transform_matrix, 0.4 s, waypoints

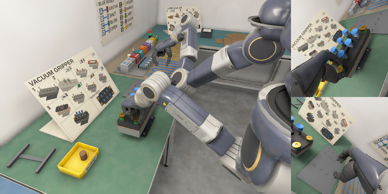R 467 -454 1003, 0 0 -100, 98 18 0, 37, tips 15 21 124, 24 73 125, 6 73 126, -10 41 66, -22 39 60. L 437 -81 933, 1 0 -100, -89 46 -1, 17, tips 17 -30 124, 23 -62 125, 6 -63 125, -10 -41 57, -21 -41 52. Base. Camera 194 401 1411, 32 -75 -57, -92 -40 0
right matrix: -0.176 0.984 0.001 0.467 0.984 0.176 0.002 -0.454 0.002 0.002 -1.000 1.003; gripper: 0.037; thumb: 0.015 0.021 0.124; index: 0.024 0.073 0.125; middle: 0.006 0.073 0.126; ring: -0.010 0.041 0.066; little: -0.022 0.039 0.060
left matrix: -0.456 -0.890 0.007 0.437 -0.890 0.456 0.003 -0.081 -0.006 -0.005 -1.000 0.933; gripper: 0.017; thumb: 0.017 -0.030 0.124; index: 0.023 -0.062 0.125; middle: 0.006 -0.063 0.125; ring: -0.010 -0.041 0.057; little: -0.021 -0.041 0.052
base: 0.000 0.000 0.000

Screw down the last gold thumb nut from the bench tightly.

right matrix: -0.174 0.985 0.002 0.467 0.985 0.174 0.000 -0.454 -0.001 0.002 -1.000 1.003; thumb: 0.015 0.020 0.124; index: 0.024 0.072 0.125; ring: -0.010 0.041 0.065; little: -0.021 0.039 0.060
left matrix: -0.453 -0.892 0.006 0.439 -0.892 0.453 0.002 -0.080 -0.005 -0.005 -1.000 0.932; thumb: 0.017 -0.029 0.124; index: 0.023 -0.063 0.125; middle: 0.006 -0.064 0.125
